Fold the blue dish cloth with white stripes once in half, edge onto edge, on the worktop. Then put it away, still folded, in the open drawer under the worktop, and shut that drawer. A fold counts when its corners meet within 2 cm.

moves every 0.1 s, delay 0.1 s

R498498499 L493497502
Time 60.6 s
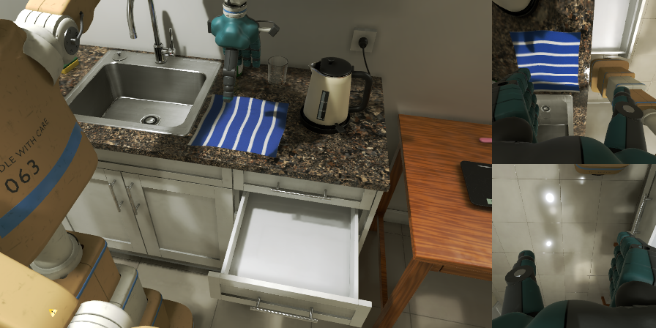C544 R524704298500600500521500598157t500404681i543593684m514593684r486593684l457593684e440645307 L491651497499600501479500402156t500597680i543407683m514407683r486407683l457407683e416570529

R498496500 L493494502
R498489500e505485502 L493488502e500496502
R498480500e504477502 L493479501e500486501
R498473499e505472501 L492472501e500480501
R497475499e505472501 L491473501e500482501
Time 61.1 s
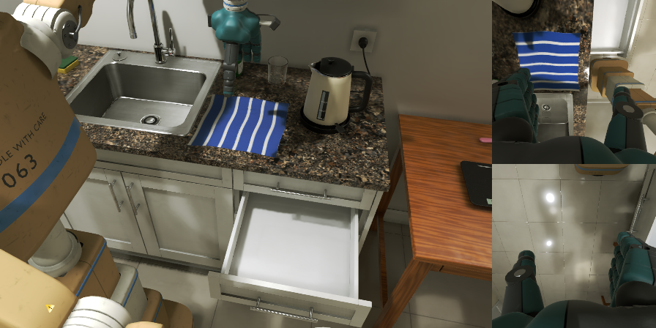C544 R524697298500600500521500598157t500404681i543593684m514593684r486593684l457593684e440639307 L491644497499600501479500402156t500597680i543407683m514407683r486407683l457407683e416563529

R498476499e505472502 L492474502e500484502
R498478500e505473502 L493476502e500486503
R498482500e505474503 L493481502e500493505
R498491500e504480503 Le500504506
hold
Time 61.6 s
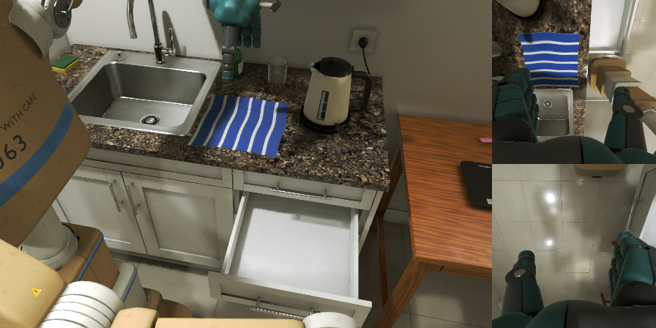C544 R524688298500600500521500598157t500404681i543593684m514593684r486593684l457593684e440629307 L491635497499600501479500402156t500597680i543407683m514407683r486407683l457407683e416555530

L493497502
hold
L493496501
Lt500498500i500502500m500502500r500502500l500502500
L492498502t500492500i500508500m500508500r500508500l500508500
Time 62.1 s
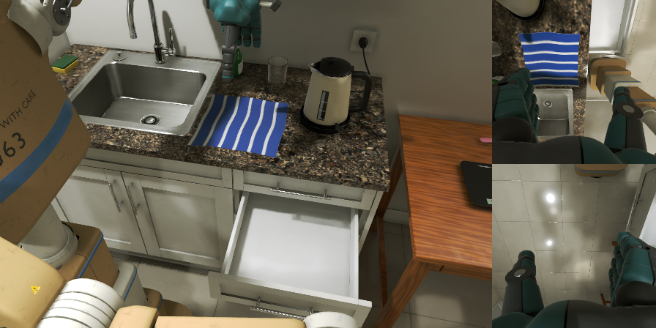C544 R524688298500600500521500598157t500404681i543593684m514593684r486593684l457593684e440629307 L491635497499600501479500402156t500596680i543407684m514407684r486407684l457407684e416556530

L492499503t500488500i500512500m500512500r500512500l500512500
L493499502t500489500i500512500m500512500r500512500l500512500
Lt500490500i500511500m500511500r500511500l500511500
Lt500490500i500511500m500511500r500511500l500511500
Lt500490500i500511500m500511500r500511500l500511500
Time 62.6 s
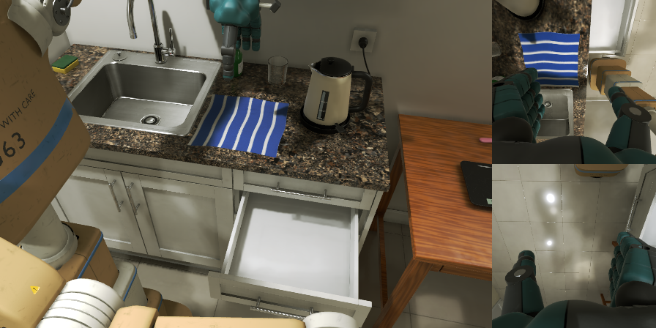C544 R524688298500600500521500598157t500404681i543593684m514593684r486593684l457593684e440629307 L491636497499600501479500402133t500582681i543424684m514424684r486424684l457424684e416556530

Lt500490499i500511500m500511500r500511500l500511500
Lt500491499i500511500m500511500r500511500l500511500
Lt500491499i500504500m500504500r500504500l500504500
Lt500491500i500504500m500504500r500504500l500504500
L492497501t500496500i500504500m500504500r500504500l500504500
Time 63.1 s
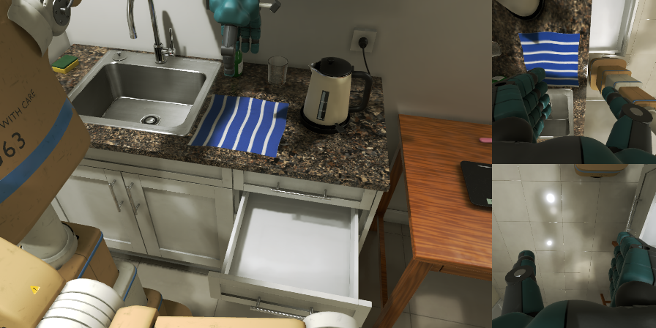C544 R524688298500600500521500598157t500404681i543593684m514593684r486593684l457593684e440629307 L491636497499600501479500402108t500569681i543435684m514435684r486435684l457435684e416556530

L491498499498499500500t500495500
L491499496497497501500t500497500i500501500m500501500r500501500l500501500
L490499493496496501500t500499500i500500499m500500499r500500499l500500499
L488500491494495501500t500498500i500501500m500501500r500501500l500501500
L487501489493494502500t500492500i500504500m500504500r500504500l500504500e500499499
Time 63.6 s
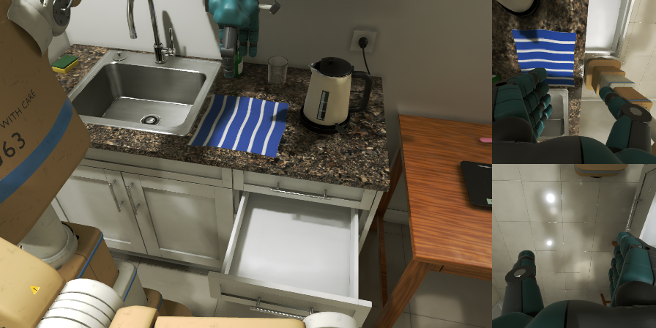C544 R524688298500600500521500598157t500404681i543593684m514593684r486593684l457593684e440629307 L489637494497600494485494401102t500566681i543438683m514438683r486438683l457438683e415554530

L487500486492493503500t500499500i500501500m500501500r500501500l500501500e499508504
L487500483491491503500t500499500e499508503
L486500482490489504500e499504500
L486499479488488505500i500499500m500499500r500499500l500499500e499504501
L487498478487487506500e498504502
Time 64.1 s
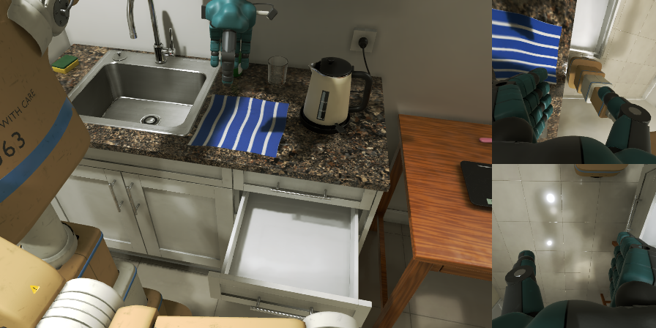C544 R524688298500600500521500598157t500404681i543593684m514593684r486593684l457593684e440629307 L486639483492597476504476403098t500563681i543439683m514439683r486439683l457439683e415554530

L487496476487485506500e500503500
L489495475486483507500e499502501
L490493475486481508500e500501499
L493491475485480510500e499501501
L496489476484478510500e501501499
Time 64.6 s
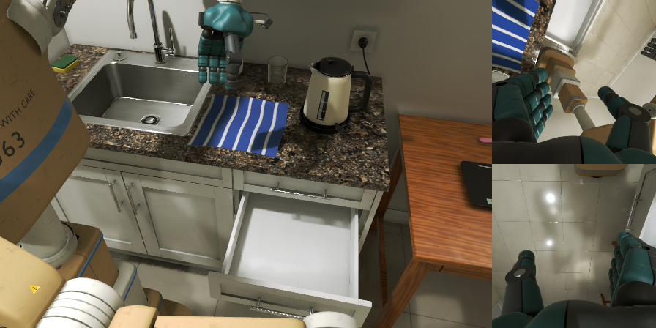C544 R524688298500600500521500598157t500404681i543593684m514593684r486593684l457593684e440629307 L484637469491586450539457419098t500563681i543439684m514439684r486439684l457439684e415553529

L499488477484476511500t500501500e501500499
R498497499 L502487479485474513500e500499500
L506487481484472514500e500500498
L511486485484471515500e501498499
L515487490484469516500e501498499
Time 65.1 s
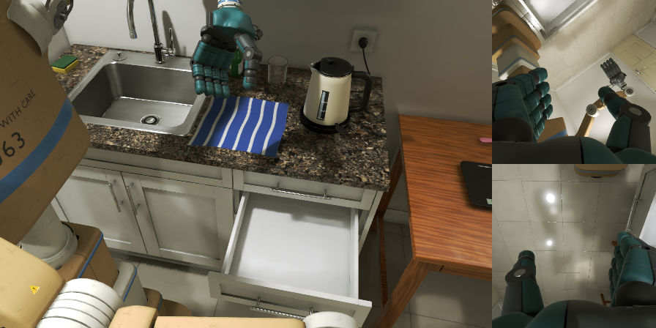C544 R524688298500600500521500598157t500404681i543593684m514593684r486593684l457593684e440629307 L489633458501569427577453457099t500564681i543439684m514439684r486439684l457439684e415552529

L521488495483466517500e500501499
L529490502481461518500e499507502
L538493511478457518500e491521509
L539496519477458514500e484537515
L533498522479463510500e481547516
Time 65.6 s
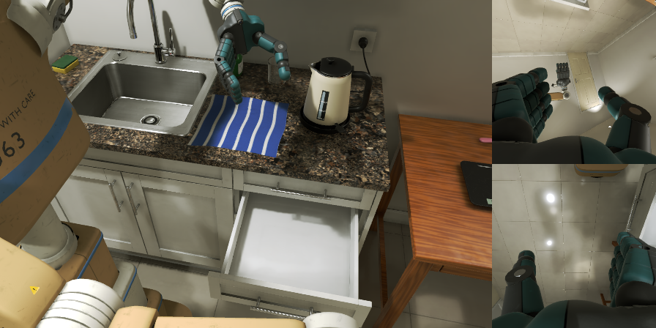C544 R524688298500600500521500598157t500404681i543593684m514593684r486593684l457593684e440629307 L510630459542544420591485539099t500564681i543439684m514439684r486439684l457439684e412559532

L527499521480468507500e480551515
L523501520479470507500
L520505520478471508500
L518508521477472509500
L515512521476473510500
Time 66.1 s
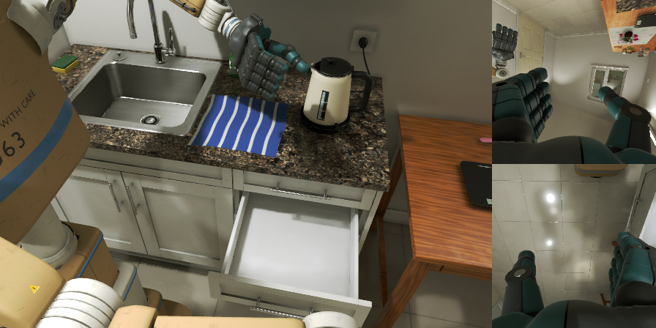C544 R523688298500600500521500598157t500404681i543593684m514593684r486593684l457593684e440629307 L526634471576526440556522580099t500564681i543439684m514439684r486439684l457439684e402587537

L511516519475474512500
L507521517474474513500
L503526516479477513500
L496526514491485511500
L491520511502495508500
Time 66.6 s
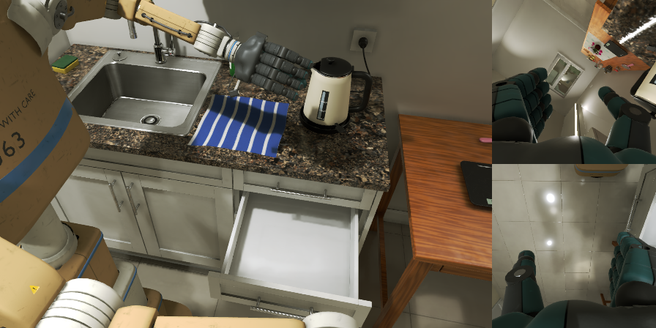C544 R524688298500600500521500598157t500404681i543593684m514593684r486593684l457593684e440629307 L532648480590527466512561579099t500564681i543439684m514439684r486439684l457439684e397612532

L490513509508501506500
L490508507510504505500
L490507506510504504500
L489509506510504504500
L489513508511505506500
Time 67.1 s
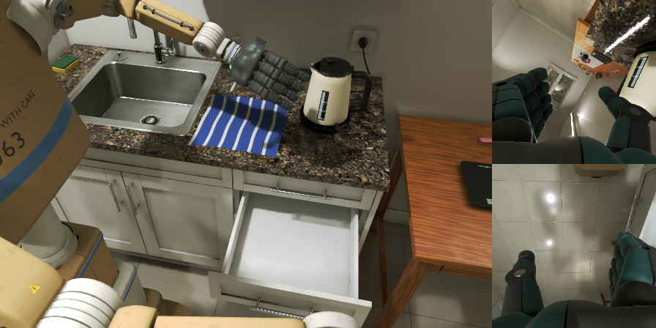C544 R524688298500600500521500598157t500404681i543593684m514593684r486593684l457593684e440629307 L529656485585540467511548587099t500564681i543439684m514439684r486439684l457439684e397607534

L487522514513505509500
L483534521516504514500
L477542527518503517500
L474542529517503519500
L472539529515503519500
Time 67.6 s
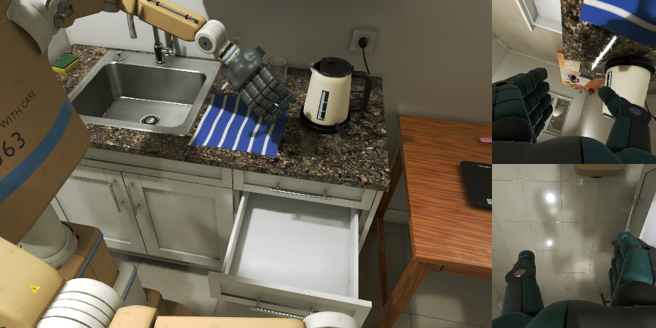C544 R524688298500600500521500598157t500404681i543593684m514593684r486593684l457593684e440629307 L520676497569568476509524597099t500564681i543439684m514439684r486439684l457439684e397606534

L470535526514503519500
L469530525512503519500
L468525524511503518500
L468522521509503517500
L468519519508503517500
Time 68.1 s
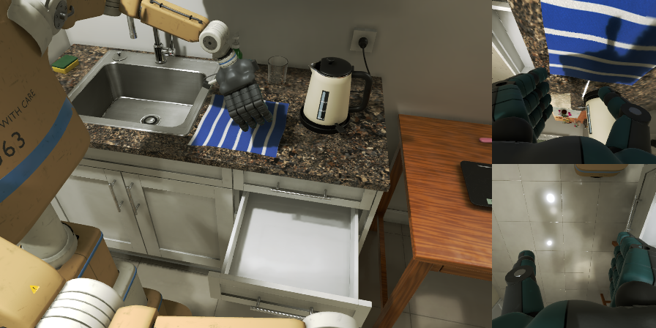C544 R524688298500600500521500598157t500404681i543593684m514593684r486593684l457593684e440629307 L503693511541590489511507599099t500564681i543439684m514439684r486439684l457439684e397608533

L469515517507503516500
L471511516506503514500
L473509513505503513500
L475507511504503512500
L477505509503502511500
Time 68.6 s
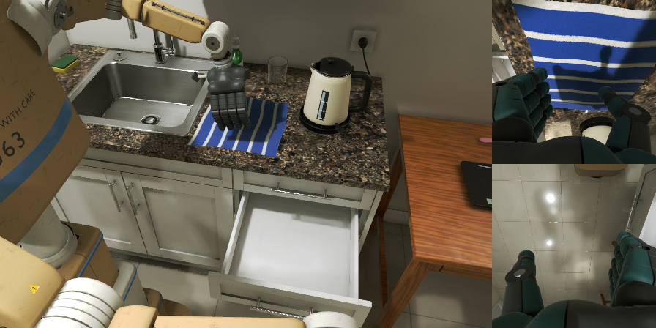C544 R523688298500600500521500598157t500404681i543593684m514593684r486593684l457593684e440629307 L488701519516599497517501599099t500564681i543439684m514439684r486439684l457439684e398611532

L479503508503502510500
L482501506502502508500
L485500505502502507500
L487500504501501505500
L491499503501500504500
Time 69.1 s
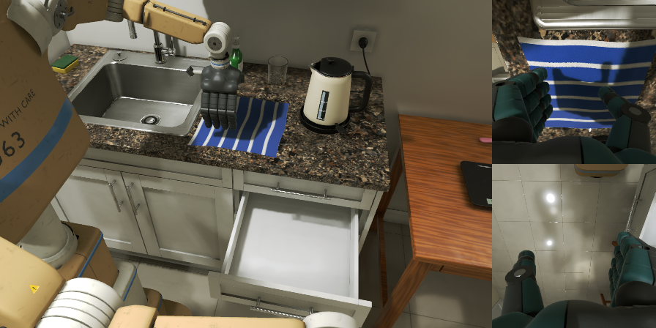C544 R524688298500600500521500598157t500404681i543593684m514593684r486593684l457593684e440629307 L479703522502600499520500598099t500564681i543439684m514439684r486439684l457439684e398612532

L494498502
L497498500
hold
L498498499500501500500
hold
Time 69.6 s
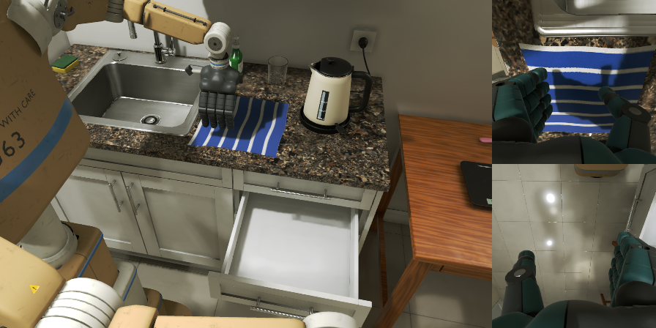C544 R524688298500600500521500598157t500404681i543593684m514593684r486593684l457593684e440629307 L478703523500600500521500598099t500564681i543439684m514439684r486439684l457439684e398612532

L499498499500500500500t500499500i500501500m500501500r500501500l500501500
L500506498
L500516497t500494500i500503500m500503500r500503500l500503500
L499522496t500497500i500503500m500503500r500503500l500503500
L499521496t500496500i500502500m500502500r500502500l500502500
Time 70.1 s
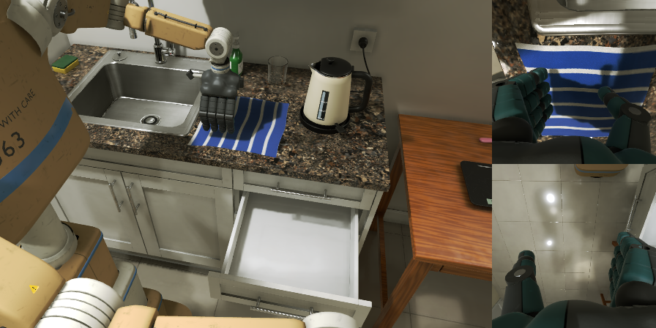C544 R524688298500600500521500598157t500404681i543593684m514593684r486593684l457593684e440629307 L478709522500600500521501598094t500561681i543441684m514441684r486441684l457441684e398620529

L499517497t500500499
L499513498t500497500i500501500m500501500r500501500l500501500
L498507496t500490500i500505500m500505500r500505500l500505500
L497507492
L496507487t500491500
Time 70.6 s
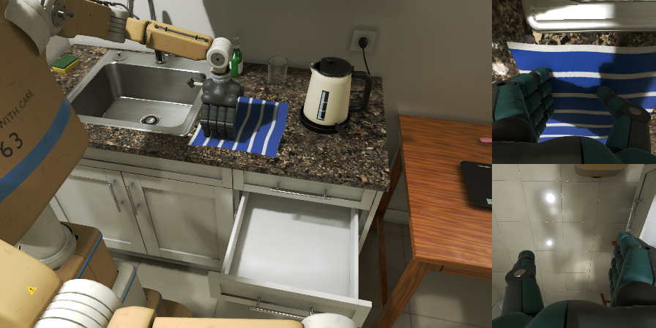C544 R523688298500600500521500598157t500404681i543593684m514593684r486593684l457593684e440628307 L478714520500600501521500598087t500558680i543445683m514445683r486445683l457445683e399626525

L495507483i500503500m500503500r500503500l500503500
L494507478
L493507475
L492507473i500501500m500501500r500501500l500501500
L492507474t500497500
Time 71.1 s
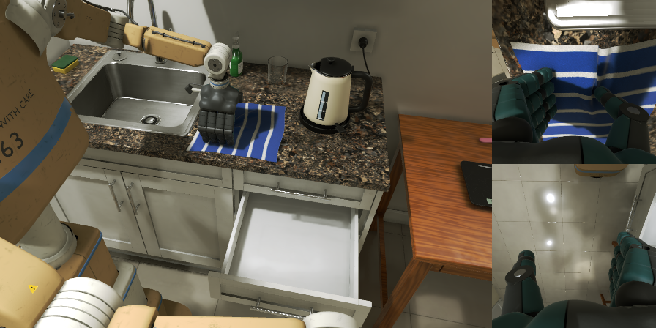C544 R523688298500600500521500598157t500404681i543593684m514593684r486593684l457593684e441628308 L477714511500600501521500598080t500555680i543449683m514449683r486449683l457449683e398629524

L493507477
L494507479
L494507482t500497501
L495507485i500499501m500499501r500499501l500499501
L496507490
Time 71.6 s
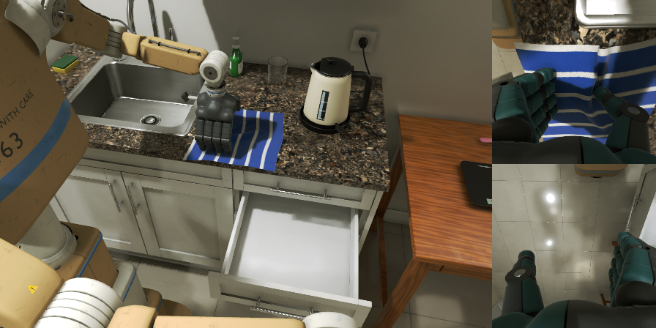C544 R523688298500600500521500598157t500404681i543593684m514593684r486593684l457593684e441628308 L475714500500600501521499598079t500556680i543451683m514451683r486451683l457451683e396635519

L496507495
hold
Lt500497500
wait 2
L497505499
L497504499
L497503500t500499500i500497500m500497500r500497500l500497500
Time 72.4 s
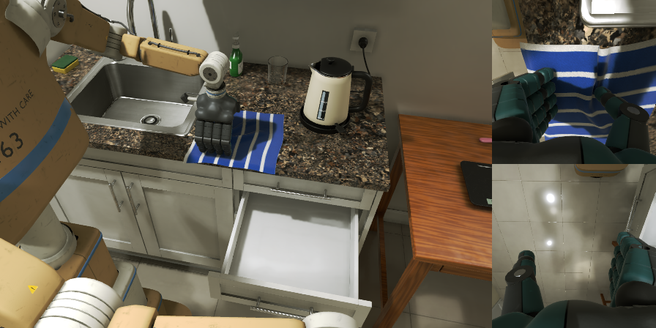C544 R524688298500600500521500598157t500404681i543593684m514593684r486593684l457593684e441628308 L475714500500600500521500598078t500555680i543451683m514451683r486451683l457451683e396635519

L498503500
L498503501t500506500i500491500m500491500r500491500l500491500
L498502501t500502501i500497500m500497500r500497500l500497500
L498502502t500508501i500491500m500491500r500491500l500491500
L498502503t500504501i500497500m500497500r500497500l500497500
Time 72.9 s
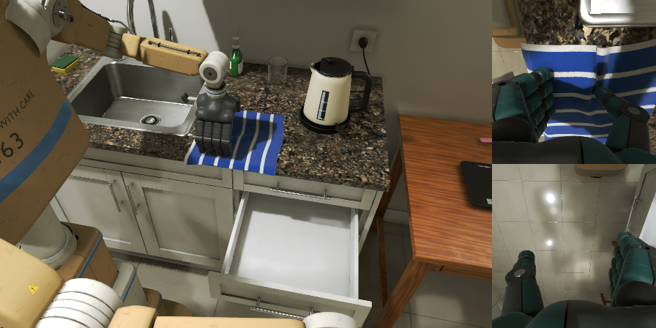C544 R523688298500600500521500598157t500404681i543593684m514593684r486593684l457593684e440628307 L476714500500600500521500598086t500557680i543445683m514445683r486445683l457445683e396635520

Lt500510500i500491500m500491500r500491500l500493500
L498502502t500507500i500495500m500495500r500497500l500499500
L498502503t500513500i500490500m500490500r500494500l500494500
Lt500512500i500491500m500491500r500495500
L498502502t500512500i500491500m500491500
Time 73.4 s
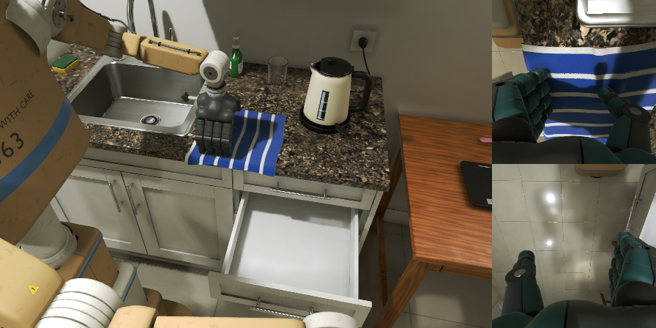C544 R523688298500600500521500598157t500404681i543593684m514593684r486593684l457593684e440628307 L476714501500600500521500598103t500566681i543437683m514437683r486437683l457437683e396634520

hold
hold
Lt500499500i500499500m500499500r500501500
Lt500492500i500503500m500503500r500504500l500504500
Lt500486500i500506500m500506500r500506500l500506500
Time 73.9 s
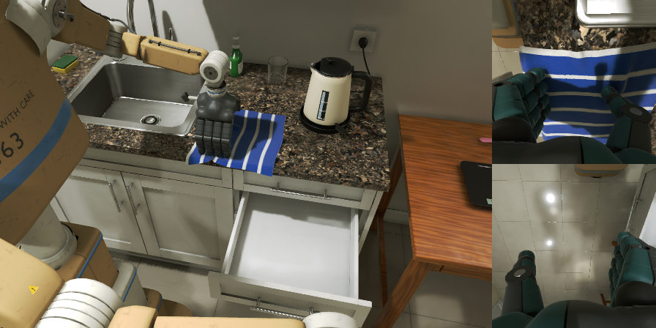C544 R523688298500600500521500598157t500404681i543593684m514593684r486593684l457593684e440628307 L476714502500600500521500598107t500568681i543435683m514435683r486435683l457435683e396634520

Lt500483500i500507500m500507500r500507500l500507500
Lt500487500i500507500m500507500r500507500l500507500
Lt500491500i500506500m500506500r500506500l500506500
Li500506500m500506500r500506500l500506500
Lt500497500r500505500l500505500
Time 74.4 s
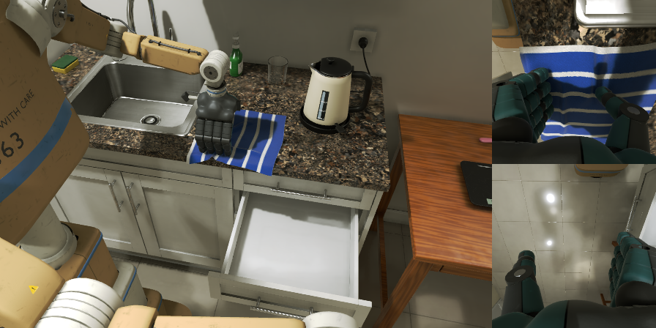C544 R523688298500600500521500598157t500404681i543593684m514593684r486593684l457593684e440628307 L476714502500600501521499598088t500557680i543443683m514443683r486443683l457443683e396634520

Li500504500m500504500
Lt500498500r500503500l500503500
hold
Lt500499500
L497497499
L496487498500500500500
L492476492502500499500
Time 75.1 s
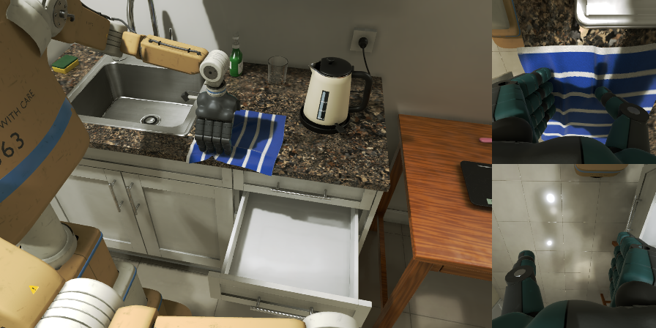C544 R524688298500600500521500598157t500404681i543593684m514593684r486593684l457593684e440628307 L475712502500600500521500598084t500557680i543447683m514447683r486447683l457447683e396633521

L484470481504500499500t500505500i500495500m500495500r500495500l500495500
L476476470507500499500
L472489461510500498500t500507500i500493500m500493500r500493500l500493500
L473501461512500497500t500502500i500499500m500499500r500499500l500499500
L482509469514500497500
